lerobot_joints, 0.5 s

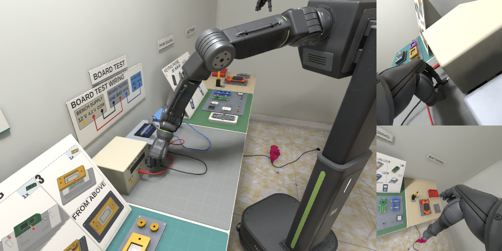R joints 122 33 -97 95 85 -80 63, 560 -97 519, 0 0 -100, 100 0 0, 81, tips 13 -10 103, 18 89 104, 3 89 105, -11 90 102, -24 88 86. L joints 54 84 -119 71 -118 47 -25, 194 711 34, 13 12 -98, 69 -72 0, 1, tips 14 -28 90, 16 -47 92, 6 -37 54, -8 -36 48, -18 -35 44. Torso joints 882. Base. Camera -430 884 596, 76 -39 -52, -47 -89 -1
{"right_j1.pos": 122.0, "right_j2.pos": 32.8, "right_j3.pos": -97.4, "right_j4.pos": 94.7, "right_j5.pos": 84.9, "right_j6.pos": -80.4, "right_j7.pos": 62.7, "right_grip.pos": 100, "right_thumb_x.pos": 12.6, "right_thumb_y.pos": -10.3, "right_thumb_z.pos": 103.3, "right_index_x.pos": 17.7, "right_index_y.pos": 89.0, "right_index_z.pos": 104.3, "right_middle_x.pos": 3.3, "right_middle_y.pos": 89.5, "right_middle_z.pos": 105.3, "right_ring_x.pos": -10.5, "right_ring_y.pos": 89.9, "right_ring_z.pos": 102.2, "right_little_x.pos": -23.7, "right_little_y.pos": 87.8, "right_little_z.pos": 85.8, "left_j1.pos": 53.8, "left_j2.pos": 84.1, "left_j3.pos": -119.0, "left_j4.pos": 71.1, "left_j5.pos": -118.3, "left_j6.pos": 46.8, "left_j7.pos": -24.7, "left_grip.pos": 2, "left_thumb_x.pos": 14.3, "left_thumb_y.pos": -28.2, "left_thumb_z.pos": 90.5, "left_index_x.pos": 15.6, "left_index_y.pos": -46.7, "left_index_z.pos": 91.9, "left_middle_x.pos": 5.6, "left_middle_y.pos": -37.3, "left_middle_z.pos": 54.3, "left_ring_x.pos": -8.4, "left_ring_y.pos": -35.9, "left_ring_z.pos": 48.2, "left_little_x.pos": -18.2, "left_little_y.pos": -34.7, "left_little_z.pos": 44.1, "t1.pos": 882.5, "forward.pos": 0.0, "left.pos": 0.0, "turn_left.pos": 0.0}

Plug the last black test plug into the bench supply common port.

{"right_j1.pos": 121.9, "right_j2.pos": 32.7, "right_j3.pos": -97.4, "right_j4.pos": 94.6, "right_j5.pos": 84.9, "right_j6.pos": -80.3, "right_j7.pos": 62.6, "right_grip.pos": 100, "right_thumb_x.pos": 12.5, "right_thumb_y.pos": -10.3, "right_thumb_z.pos": 103.3, "right_index_x.pos": 17.8, "right_index_y.pos": 89.0, "right_index_z.pos": 104.3, "right_middle_x.pos": 3.3, "right_middle_y.pos": 89.5, "right_middle_z.pos": 105.3, "right_ring_x.pos": -10.6, "right_ring_y.pos": 89.9, "right_ring_z.pos": 102.2, "right_little_x.pos": -23.7, "right_little_y.pos": 87.8, "right_little_z.pos": 85.8, "left_j1.pos": 53.8, "left_j2.pos": 83.7, "left_j3.pos": -118.8, "left_j4.pos": 70.3, "left_j5.pos": -117.7, "left_j6.pos": 46.8, "left_j7.pos": -25.4, "left_grip.pos": 0, "left_thumb_x.pos": 16.0, "left_thumb_y.pos": -38.0, "left_thumb_z.pos": 85.9, "left_index_x.pos": 17.6, "left_index_y.pos": -37.1, "left_index_z.pos": 86.2, "left_middle_x.pos": 5.6, "left_middle_y.pos": -37.8, "left_middle_z.pos": 53.2, "left_ring_x.pos": -8.4, "left_ring_y.pos": -35.8, "left_ring_z.pos": 47.3, "left_little_x.pos": -18.1, "left_little_y.pos": -34.7, "left_little_z.pos": 43.7, "t1.pos": 882.5, "forward.pos": -0.1, "left.pos": 0.1, "turn_left.pos": 0.0}
